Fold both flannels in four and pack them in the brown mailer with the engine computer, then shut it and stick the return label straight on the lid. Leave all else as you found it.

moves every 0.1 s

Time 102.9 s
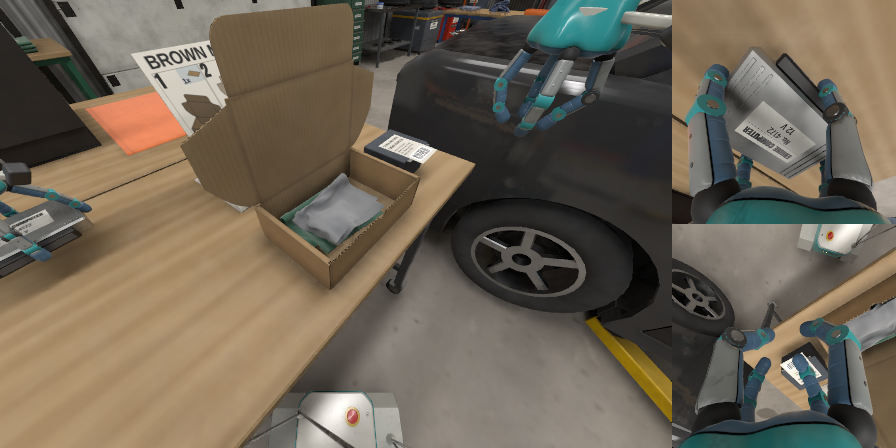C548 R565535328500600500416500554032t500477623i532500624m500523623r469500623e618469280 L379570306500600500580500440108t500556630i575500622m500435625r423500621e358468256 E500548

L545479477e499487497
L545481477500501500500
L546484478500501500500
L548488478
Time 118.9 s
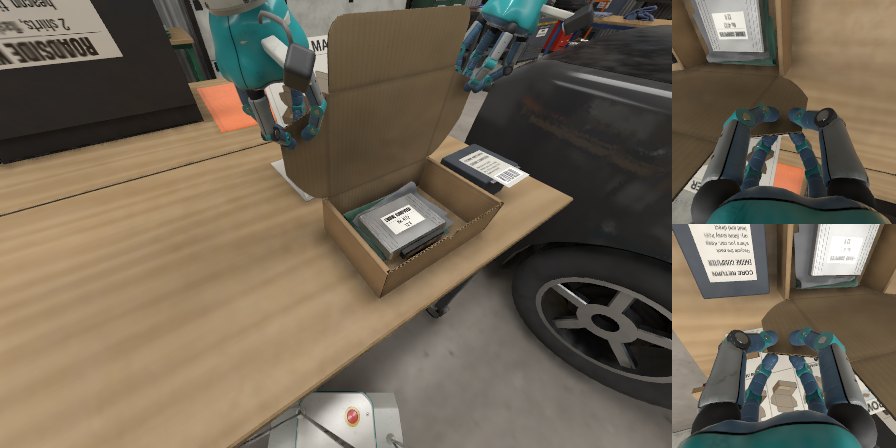C548 R560534364471596498407472523021t500482623i517500623m500517623r482500623e591477294 L486535319515596525477528407020t500515623i516500623m500481623r484500623e407470297 E500548

Rt500504500i495500500m500495500r505500500 Lt500495500i494500500m500505500r505500500
Rt500504500i495500500m500495500r505500500 Lt500495500i494500500m500505500r506500500
Rt500504501i494500500m500495500r505500500 Lt500495500i494500500m500505500r506500500
Rt500504501i494500500m500495500r505500500 Lt500494500i494500500m500505500r506500500
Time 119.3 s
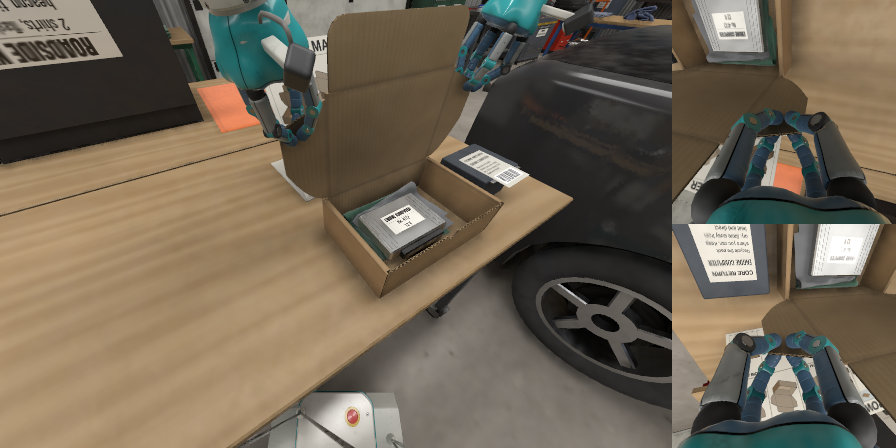C548 R560534364471596498407472523011t500487623i511500624m500512623r487500623e591477294 L486535319515596525477528407010t500510624i510500624m500487623r489500624e407470297 E500548

Rt500505500i494500500m500494500r505500500 Lt500500499i493500499m500505500r501500499
Rt500506499i499500499m500499499r505500499 Li499500499m500505500
Rt500503499i497500498m500497498r502500499 L500499499t500493496i491500495m500507496r510500495
Rt500505497i489500494m500490494r508500495 Lt500487494i484500490m500513492r517500491
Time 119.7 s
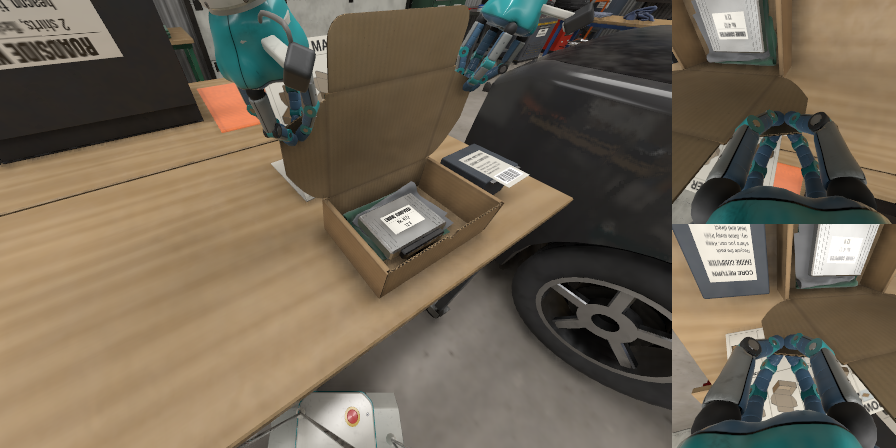C548 R560534364471596498407472523007t500491624i509500624m500511624r490500624e591477294 L486535319515596525477528407006t500509623i508500624m500489624r490500624e407470297 E500548

Rt500509494i482500490m500482490r515500491 Lt500484491i478500485m500519486r523500486
Rt500513491i478500486m500477486r520500487 Lt500485492i478500485m500519488
R501498497500504500500t500513492m500479487e506497500 L501498498500497499500m500518489r521500487
R502498495499508501500t500512493r518500488 L503497496500492498500t500486492i479500486m500517489
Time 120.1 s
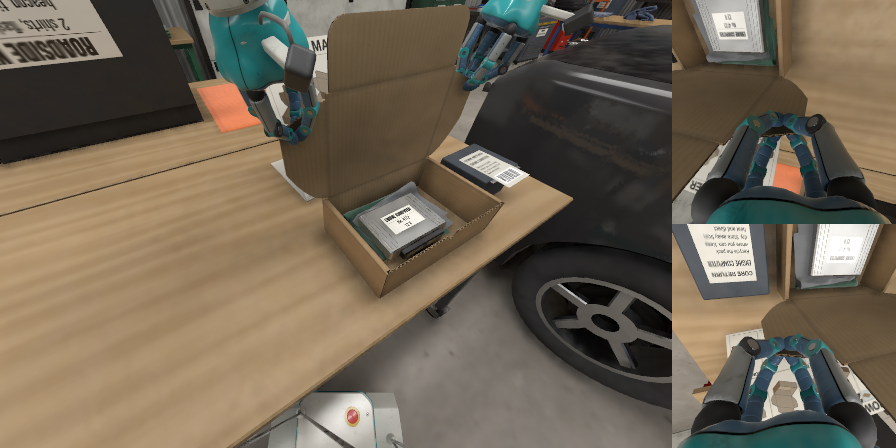C548 R560534363471596498407472525003t500492622i508500623m500508623r492500622e592476294 L486535319516596525478528406003t500507623i507500624m500491622r492500623e407470297 E500548

R504498493498512502500 L505497494501487497500
R505498490497516502500 L507498492501484496500
R505498488496518503500 L508498491501483496500
R505498488496518503500 L509497490501482495500
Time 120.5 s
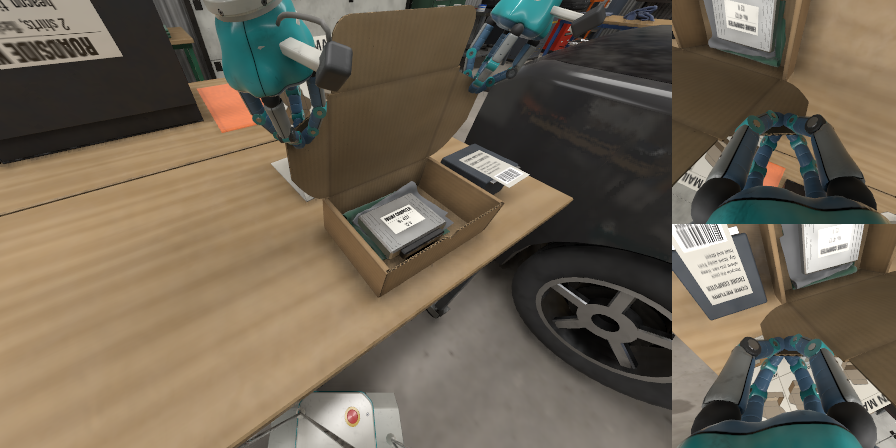C548 R562534360468595501416471546002t500493622i507500623m500508623r492500622e601477290 L488535316514595529501529404002t500507623i507500624m500491622r491500623e410472297 E500548

R504499488496518503500 L510498490501482494500
R503500487496518503500 L510499491501482494500t500486491m501516490
R502501487495518504500 L511499491501482494500
R502500487495518504500e517497490 L511499491501482494500
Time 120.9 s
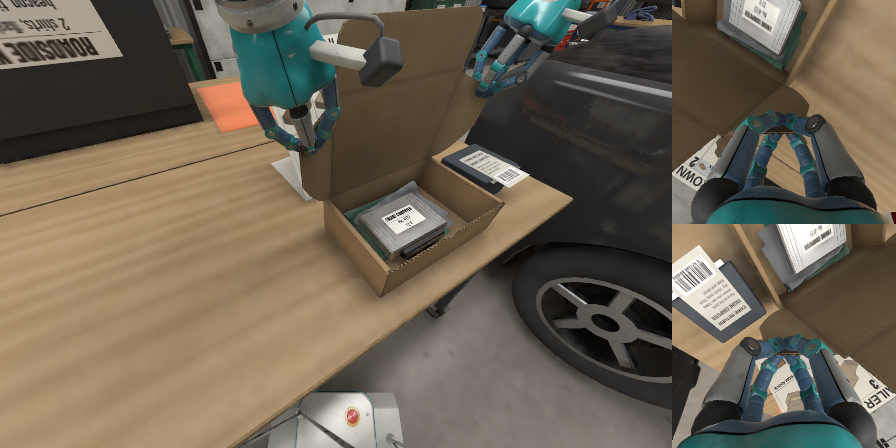C548 R563535355464593504433471568002t500493622i507500623m500508623r492500622e609478285 L492535312513593533529528409002t500507623i507500624m500491622r492500623e413476298 E500548

R501501487495518504500e516497490 L511500492501482494500i479499486m501515491r521499486
R501501487495517504500 L511500493502482494500
R500502486494517504500 L511500493502482493500
R500502487494517504500 L511500494501483493500
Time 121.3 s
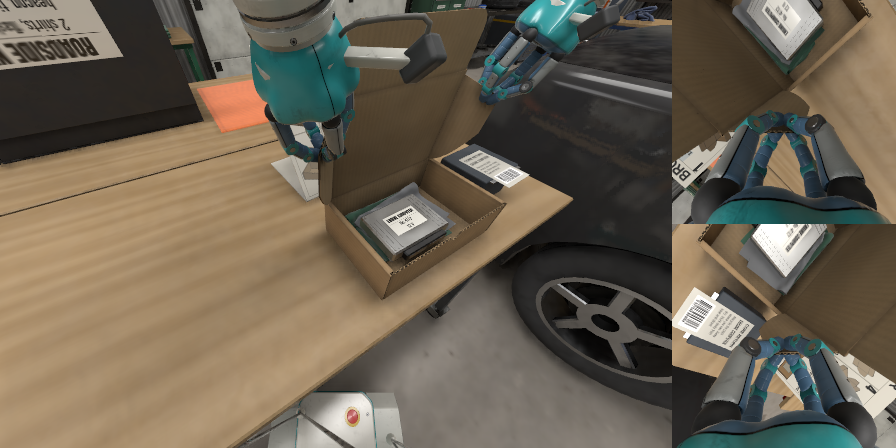C548 R564535351461592507452473584002t500492622i508500623m500508623r492500622e616477281 L496536310512592538552527419002t500507623i507500624m500491622r491500623e419480298 E500548

R500502487494517504500 L510500495501483493500i479499486m501514492r522499486
R499503488493517504500 L510501495501483492500
R499503488493517504500 L511501496501483492500t500485490i479499486m501513492r522499486
R498503488493517505500i478501485m501481488 L511501497502483492500i478499486m501513492r522499486
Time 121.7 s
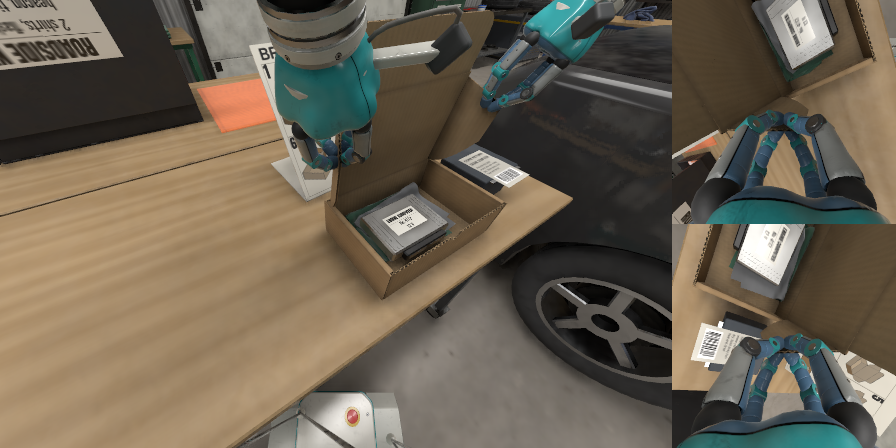C548 R563536346457590511480479596003t500492623i508500624m500508623r492500622e620477277 L501537308511590542576520438003t500508623i508500624m500492622r491500624e424485298 E500548

R497503489493517505500 L511502497502483492500i478499486m501513493r522499486
R497503489492516505500 L511502498501483491500t500484490i478499485m502513493r522499486
R496504490492516505500i478501485m501482489r518501489 L511503499501484491500i478499485m502512493r522499486
R495504491492516505500 L510503500501484491500i478499485m502512494r522499486
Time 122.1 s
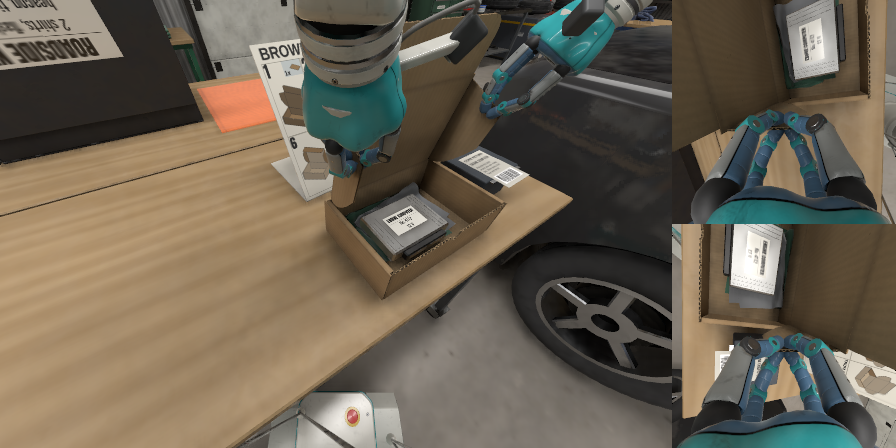C548 R562537342454588513503487599003t500491623i509500624m500508623r491500622e624478274 L505538308510588546589513457004t500509624i508500624m500492622r491500624e429490296 E500548

R496506489492516506500 L512506498503485491500t501483489m502512494r522499486
R498510486493514508500e510504489 L513509494505487490500t501482489m502512494e513512495
R503517482498507511500t500514491i477500484m501482489e514510482 L513515487508493493500t501482489m502512495e515503498
R509525479503498512500m501482489 L513522481511502498500t501482488m502511494e521494500
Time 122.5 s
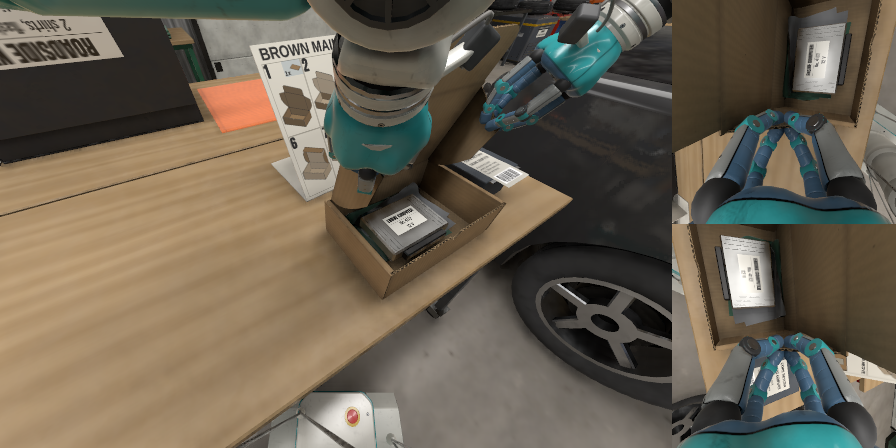C548 R562541336447583518526496596005t500490624i509500624m500508623r492500623e629479268 L510542305509583556598504478005t500510624i509500625m500491622r491500624e436494295 E500548

R513529481507492510500m502482489r517500489 L510527480512508502500t501481488i477500484m502511495e524489501
R514529487509489508500i476500484m502482489 L507528483512511504500t501481488m503511495e527487500
R511524493509489505500m502482490 L502523488509511505500t501480487m503511495e523486500
R507518497507491502500m502482491r517500490 L499517492505509505500t501479487m503510496r521500486e515491499
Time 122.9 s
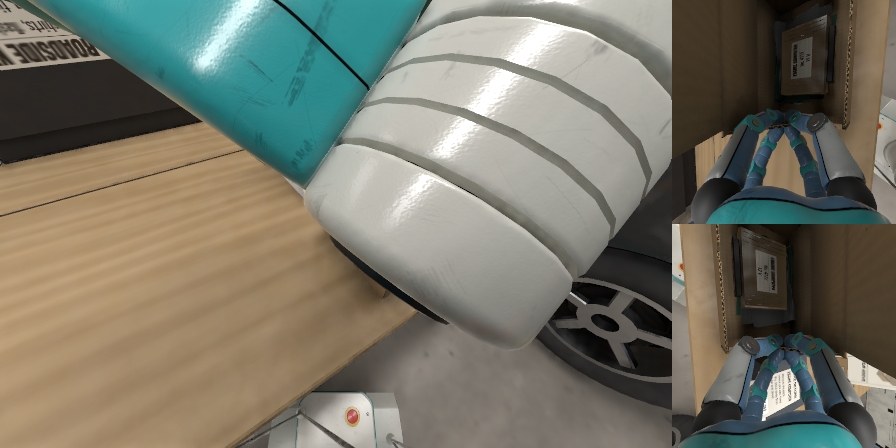C548 R567551330435573522516484598006t500489624i510500624m500508622r492500623e633488258 L513552298511573568594516468007t500512625i509500625m500491622r491500624e448488295 E500548

R504511500504495501500t501516490m502483491 L498510497502505503500t501478486m503510495
Rt501517490m502483491r516500490 L498504500500503500500t501478486m503510495
Rt501517490m503483491 Lt501478486m503510495
R500502501t501517490m503483491 L498501501t501478486i476501484m503510495r521501486
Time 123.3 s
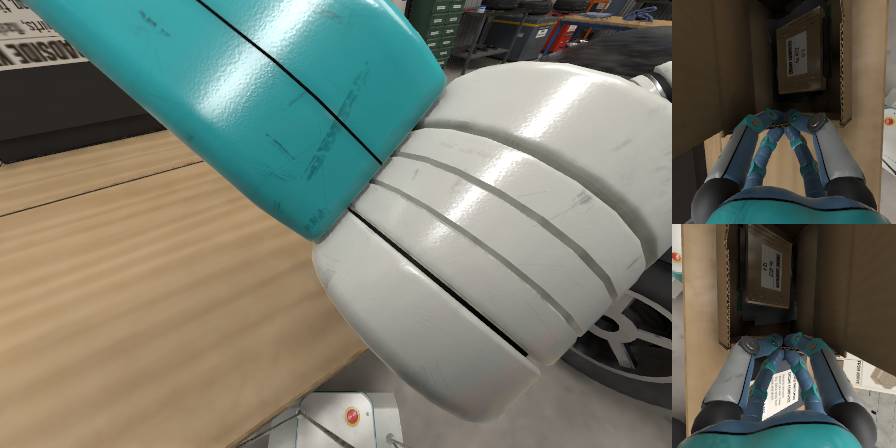C548 R568554330434571524512479597006t500489624i510500625m500508622r492500623e634490256 L513554297510571569591521466007t500512625i510500625m500491622r491500624e451488294 E500548

R500499501500500500500t501517489i475499483m503484491r516499490 Lt501478486i476501484m503510496r521501487
Rt501517489i475499483m503484491r516499490 Lt501478486i476501484m503510496r521501487
Rt501517490i475499483m503484492r516499491 Lt501478486i476501484m503510496r521501487
Rt501517490i475499483m503484492r516499491 Lt501478486i476501484m503510496r520501487
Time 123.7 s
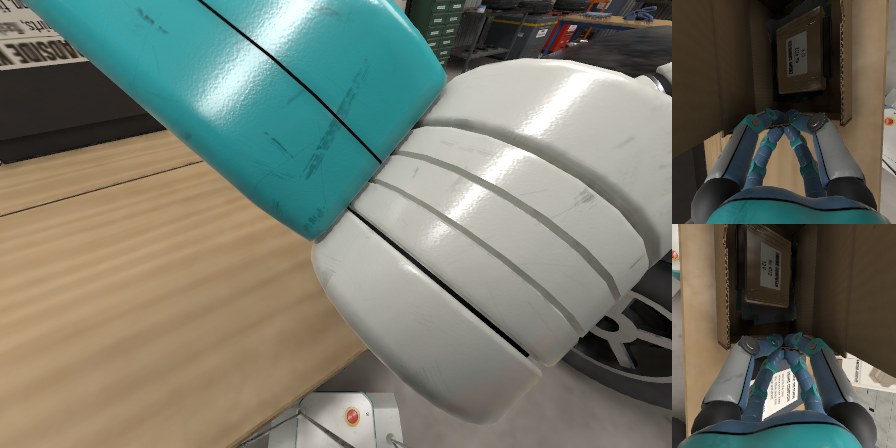C548 R568554329434571525513478597006t500489624i510500625m500508622r492500623e634490256 L513554297510571569592521466007t500512625i510500625m500491622r491500624e451487294 E500548

R500499500500500500500t501517490i474499483m504484492r516499491 Lt501478486i476501484m503510496r520502487
Rt501517489i474499482m504484491r516499490 Lt501478486i475502484m503510496r520502487
Rt501517489i474499482m504484491r516499490 Lt501478486i475502484m503510496r520502487
Rt501517489i474499482m504484491r516499490 Lt501478486i475502484m503510496r520502487
Rt501517489i474499482m504485492r515498491 Lt501478486i475502484m503510496r520502487
Rt501510495i485499492m502491496r509499496 Lt501478486i475502484m503510496r520502487
Rt500501500i498500500m500499500r501500500 Lt501478486i475502484m503510496r520502487
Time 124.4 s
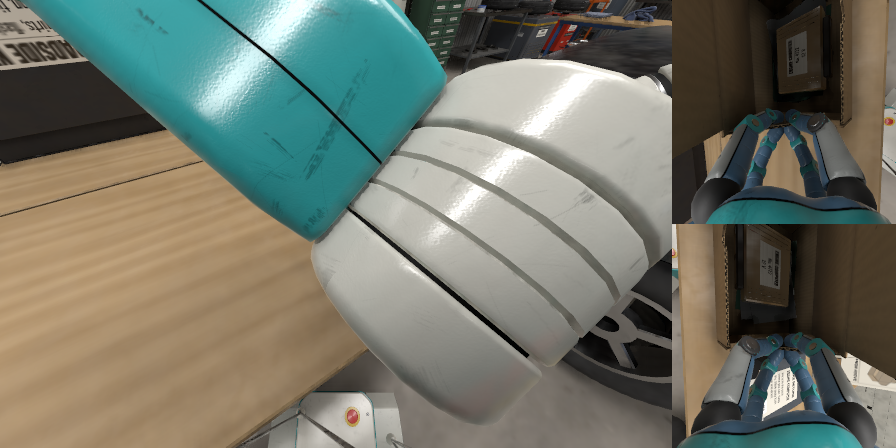C548 R568554329435571526514477596006t500489624i510500625m500508623r492500623e634490255 L513554297510571569592521466007t500512625i510500625m500491622r491500624e451487294 E500548

Rt500499500i501500500m500501500r499500500 Lt501478486i475503484m503510496r520503487
Rt500498499i502500499m500503500r497500500 Lt501478486i475503484m503510496r520503487
Rt500497499i503500499m500505500r495500500 Lt501478486i475503484m503510496r520503487
Rt500494499i508500499m500508500r492500500 Lt501478486i475503484m503510496r520503487
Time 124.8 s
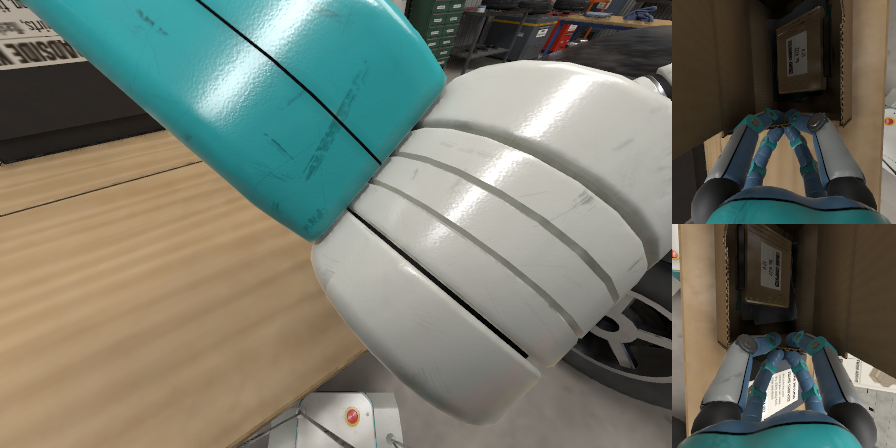C548 R568554329434571525513478597011t500486624i513500625m500510623r490500623e634490256 L513554297510572569592521466007t500512625i510500625m500491622r491500624e451487294 E500548

Rt500488499i513500498m500512500r488500500 Lt501478486i475503484m503510496r520503488
Rt500489498i513500497 Lt501478486i475503484m503510496r520503488
Rt500494499i506500499 Lt501478486i475503484m503510496r520503488
Rt500501500 Lt501478486i475503484m503510496r520503488
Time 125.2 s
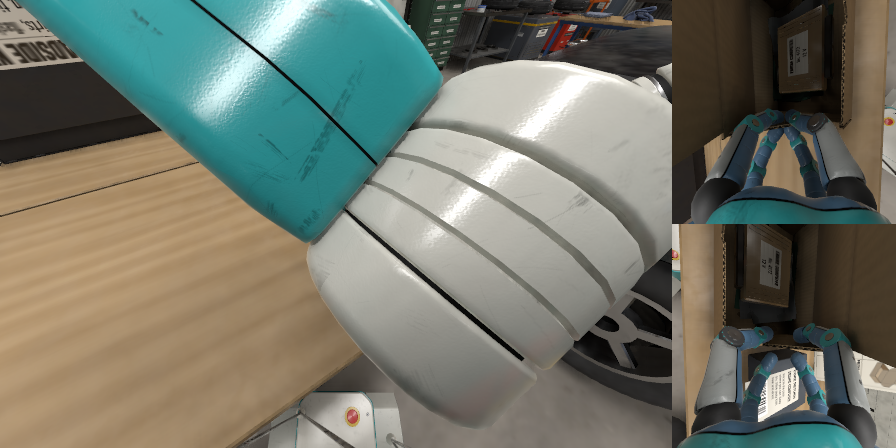C548 R568554329434571525513478597033t500475623i523500622m500521623r479500623e634490256 L513554297510571569592521466007t500511625i509500625m500491622r492500624e450487294 E500548

R501495498499499500500 Lt501478486i476503484m503510496r520503488
R504490492497498500500 Lt501478486i475503484m503510496r520504488
R510487491 Lt501478486i475504484m503510496r520504488
R517486496 Lt501478486i475504483m503510496r519504487
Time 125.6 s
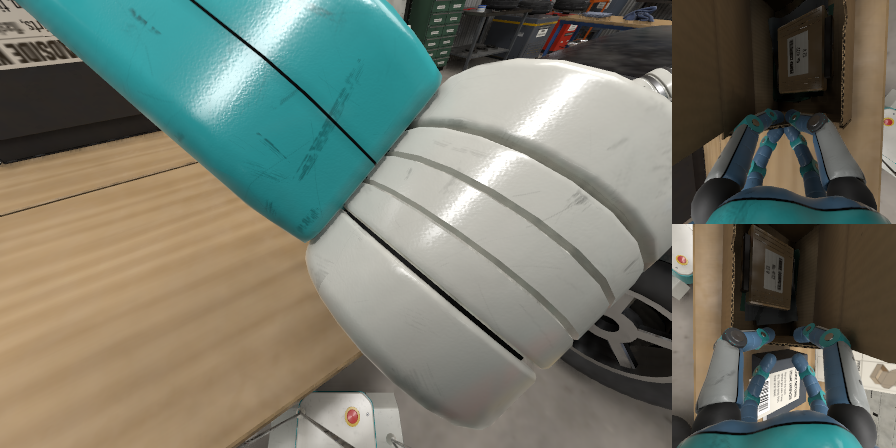C548 R570551327434572522512480597032t500477623i523500623m500522623r478500623e636488254 L513554297510572569592520466007t500511625i509500625m500491622r492500624e450487294 E500548

R524488505i501500501 Lt501478486i475504483m503509496r519504487
R528492514 Lt501478486i475504483m503509496r520504487
R525486518502501501500i493500498 L498501500t501478486i475504483m503509496r520504488
R511472514505503503500i490500497 Lt501478486i475504483m503509496r519504488
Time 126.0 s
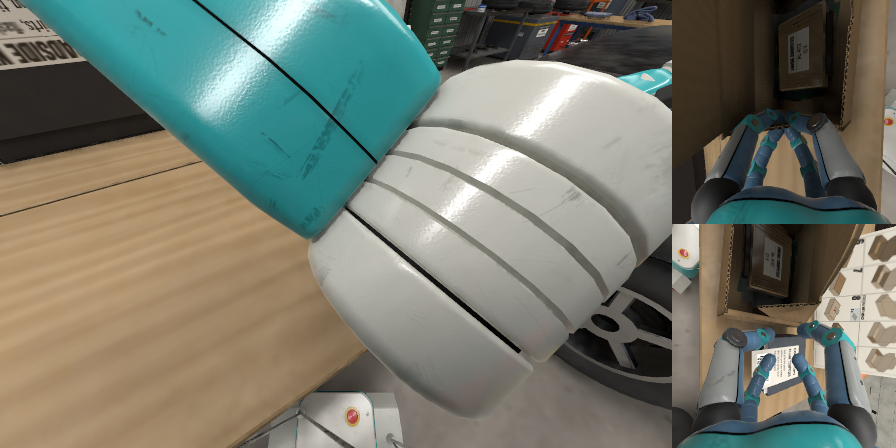C548 R580546331433571523512480597031t500477623i526500624m500522623r478500623e636487253 L513554297510572569591520465006t500510625i509500624m500491622r491500623e450487294 E500548

R496465509507504504500i496500499 Lt501479486i475504483m503509496r519504488
R491469505506504504500 Lt501479487i476504484m503509496r519504488
R494480503504502503500 Lt501479487i475504484m503509496r520504488
R497491501502501502500 Lt501479487i475504484m503509496r519504488
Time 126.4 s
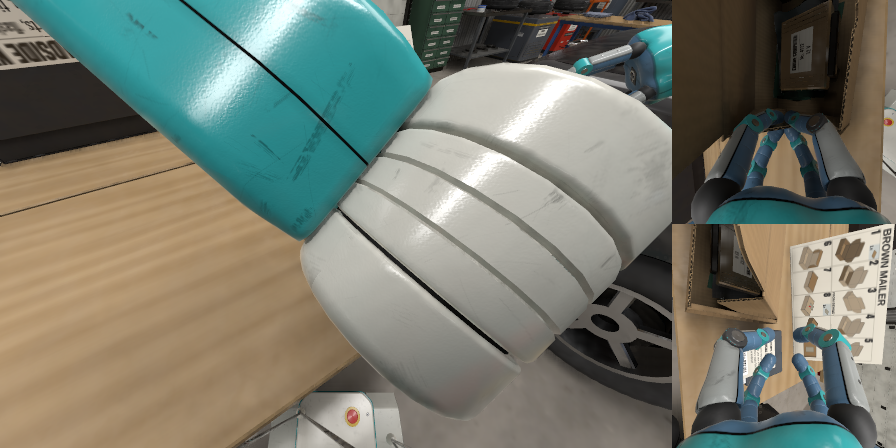C548 R578534334431565532517472594031t500477623i522500623m500522623r478500623e638483251 L513554297511572569592520465005t500510624i509500624m500491622r491500623e450487294 E500548

Lt501479487i475504484m503509496r519504488
Lt501479486i475504483m503509496r519504488
Lt501479486i475504483m503508496r519505488
R502498494500502500500t500492500i508500500m500508501r492500501e504493494 Lt501479486i475504483m503508496r519505488
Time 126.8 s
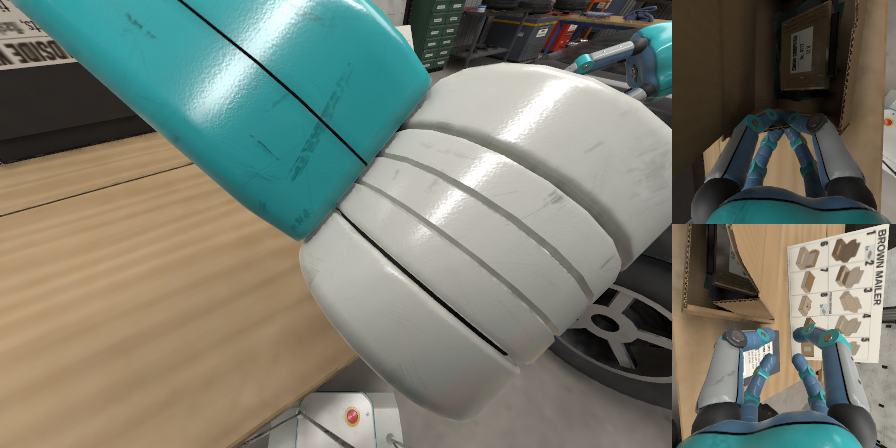C548 R578534335431565533518472594031t500477623i522500623m500522623r478500623e638483251 L513554297511572569592520465005t500510624i509500624m500491622r491500623e450487294 E500548

R505498483501506500500e510488482 Lt501479486i475505483m503508496r519505488
R503499474501508501500m500507500r493500500e513484474 Lt501479486i475505483m503508496r519505488
R494501470501508501500 Lt501479486i475505483m503508496r519505488
R484501473501506500500 Lt501479486i475505483m503508496r519505488
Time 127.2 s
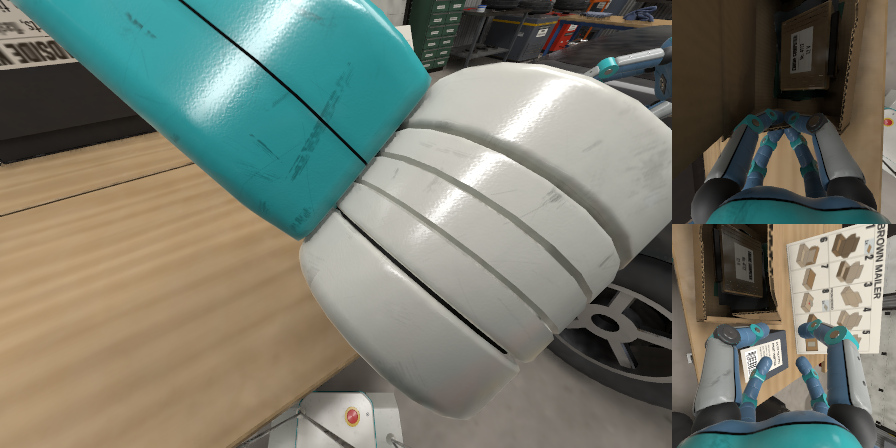C548 R578534325434564540528471591047t500470623i530500623m500530623r470500623e643477242 L513554297511572569592520465005t500510624i509500624m500491622r491500623e450487294 E500548

R475499478 Lt501479486i475505483m503508496r519505488
R469498482 Lt501479486i475505483m503508496r519505488
R466499484 Lt501479486i475505483m503508496r519505488
R463499483 Lt501479486i475505483m503508496r519505488
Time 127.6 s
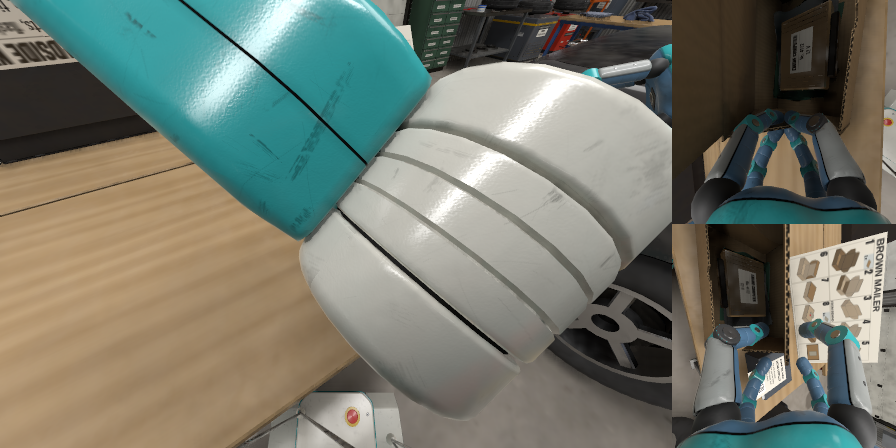C548 R566535317435564542530470591047t500469623i530500623m500530623r470500623e643473243 L513554297511572569592520465005t500510624i509500624m500491622r491500623e450487294 E500548

R460497482 Lt501479486i475505483m503508496r519505488
R457496480 Lt501479487i475505483m503508496r519505489
R456496479 Lt501479487i475505483m503508496r519505489
R459496481 Lt501479487i475505483m503508497r519505489
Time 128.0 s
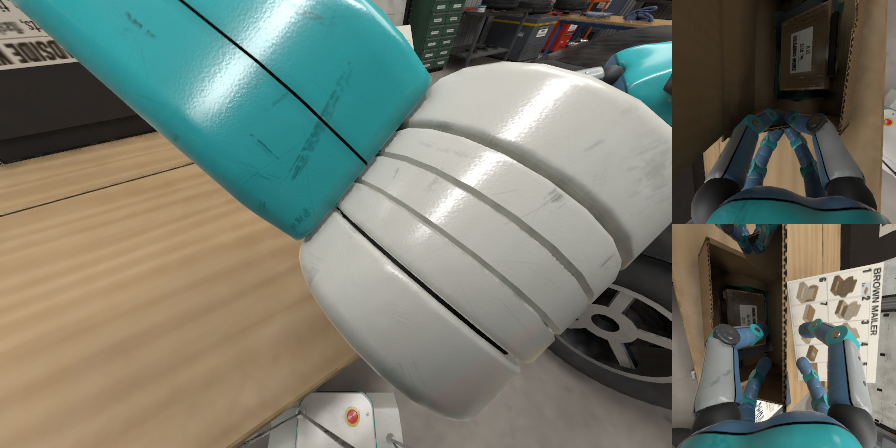C548 R547534309435564542530470591047t500469623i530500623m500530623r470500623e640480248 L513554297511572569592520465005t500510625i509500624m500491622r491500623e450487294 E500548

R467498485 Lt501479487i475505483m503508497r519505489
R476499490 Lt501479487i475505483m503508497r519506489
R488499495 Lt501479487i475505483m503508496r519506489
L499500500t501479487i475505483m503507496r519506489
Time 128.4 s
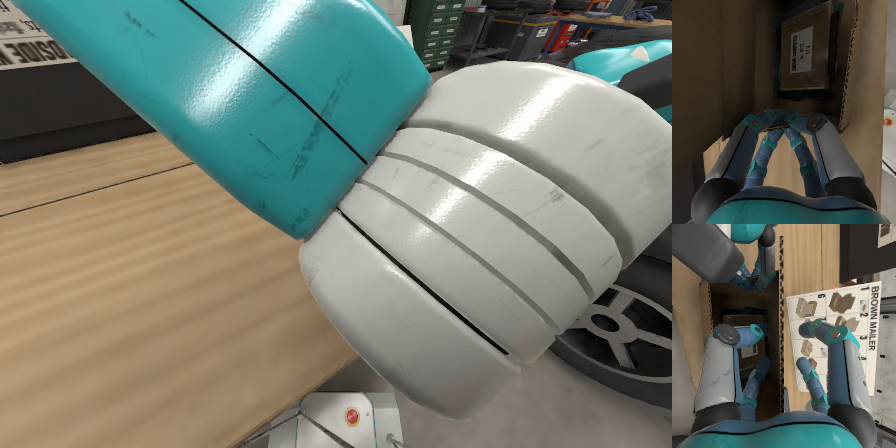C548 R536534305435564542530470591047t500469623i530500623m500530623r470500623e636490252 L513554297511572569592520465005t500510625i509500624m500491622r491500623e450487294 E500548

Lt501479486i475505482m503507496r518506488
Lt501479486i475506482m503507496r518506488
Rt500505500i495500500m500495500r504500500 Lt501486492i483502490m502505498r512503493
Lt500497499i496501499m500501500r503501499
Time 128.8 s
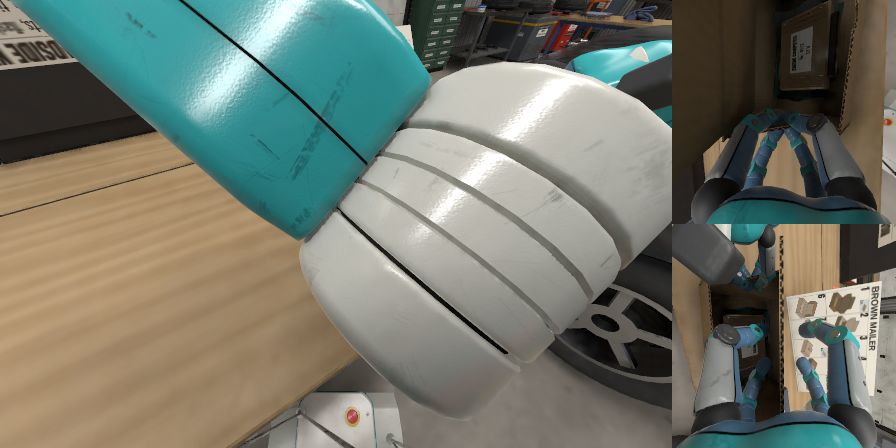C548 R536534305435564542530470591046t500470623i530500623m500530623r470500623e636490252 L513554297511572569592520465006t500510625i509500624m500491622r491500623e450487294 E500548

Rt500505500i495500500r504500500 Lt500501500i501500500m500499500r499500500
Rt500505500i495500500m500495500r504500500 Lt500502500i502500500m500497500r497500500
Rr504500500 Lt500503499i503500499m500496500r496500500
Rt500504499i494500498m500495499r505500499 Lt500505499i506500499m500494500r494500500
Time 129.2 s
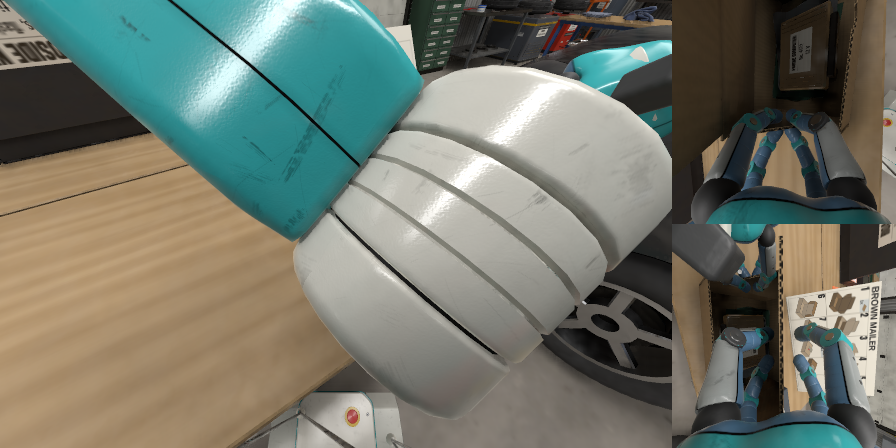C548 R537534305435564542530470591034t500477623i524500623m500524623r475500623e636490252 L513555297512572569591519464010t500513625i512500625m500489622r489500623e449488294 E500548

Rt500501500i499500500m500499500r501500500 Lt500512499i514500498m500487501r486500500
Rr501500500 Lt500509499i511500499m500490501r485500500
Li507500499r486500499
Li502500500r495500500
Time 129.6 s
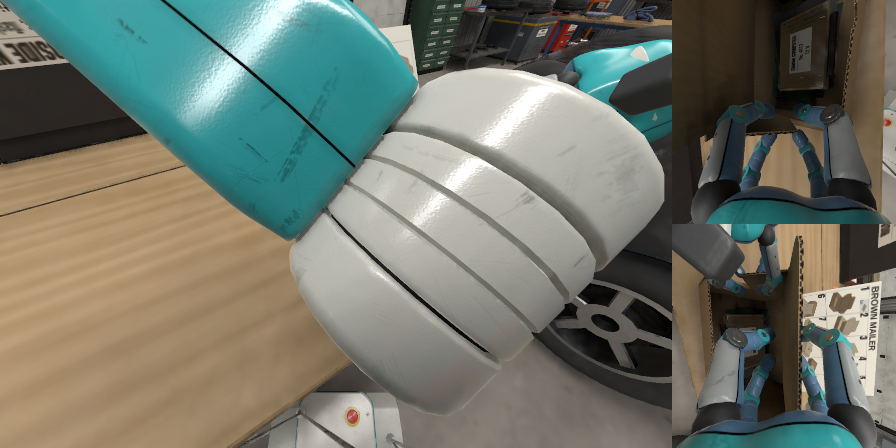C548 R536534305435564542530470591031t500478623i523500623m500523623r477500623e636490252 L513555297512572568591519464031t500523624i523500623m500479623r475500623e449488294 E500548

L501496497r501500500
L504489489r504500501e513489499
Ri499500499 L504483482499500500500e515482500
L494485481495500499500t500499500r502500500e500487503
